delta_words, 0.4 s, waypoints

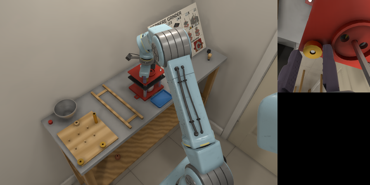R 37 752 794, 0 100 0, 18 0 98, 35. Base. Camera 1705, 0 74 67, 100 0 0

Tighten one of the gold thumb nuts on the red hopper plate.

R left 13 up 1 near 4 ccw 53 B500500500
